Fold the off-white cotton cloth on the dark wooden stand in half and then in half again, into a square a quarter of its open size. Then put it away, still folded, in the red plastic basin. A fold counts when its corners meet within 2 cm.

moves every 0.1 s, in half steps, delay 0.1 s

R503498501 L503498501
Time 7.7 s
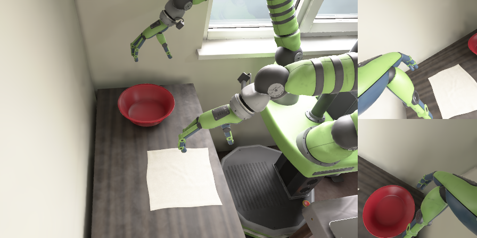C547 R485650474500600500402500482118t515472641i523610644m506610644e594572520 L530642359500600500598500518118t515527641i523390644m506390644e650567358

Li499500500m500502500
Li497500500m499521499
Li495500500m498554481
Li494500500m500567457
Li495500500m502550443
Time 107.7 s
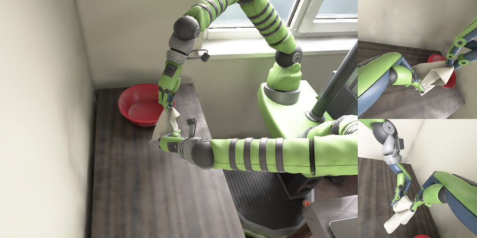C547 R502651405500600500451500413000t516531646i516547644m506536568e569590506 L510675395516556581594467503000t516471646i515457645m506464576e612602328

hold
Lm500500496
Lm500500496
hold
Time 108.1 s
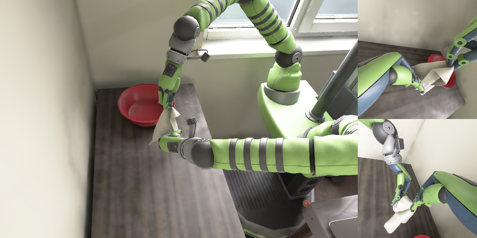C547 R502651405500600500451500413000t516531646i516547644m506536568e569590506 L510675395516556581594467503000t516470646i515457645m506464575e612602328

hold
Lm500500496
hold
R503502501 L501486493496500502500
R503508501 L503470481492500501500m500500496
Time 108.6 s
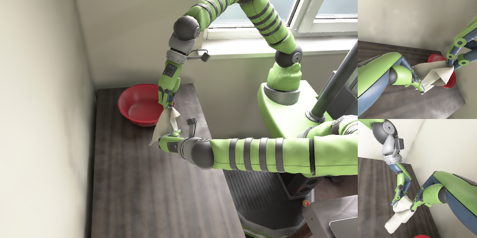C547 R502651405500600500451500413000t516531646i516547644m506536568e569590506 L510675395516556581594467503000t516470646i515457645m506463573e612602328

R503512501 L503454471488500503500
R502514499 L504446464488500503500
R502516499 L502442464486500502500m500500496
R503518497 L501440467484502502500
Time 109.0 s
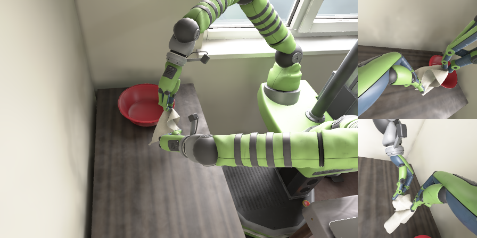C547 R502653405500600500451500413000t516531646i516547644m506536568e569590505 L510668390515561578595469505000t516470646i515457645m506463572e616596331

R504516498 L503440477482502503500
R504516498 L503442481478502505500
R503516497 L504442488477500503500m501500497e517466530
R503516497 L501442491476500504500
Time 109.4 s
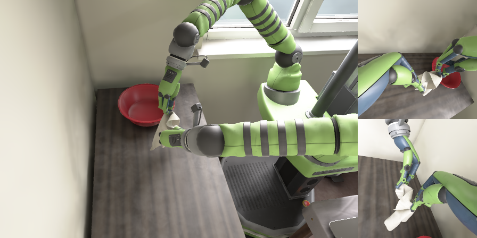C547 R502657404500600500451500413000t516531646i516547644m506536568e568591505 L510659385515569570596472508000t516470646i515457645m506463570e619589336

R503516497 L501446493477500503500
R503514497 L502452495480502504500
L503466497
R503504501
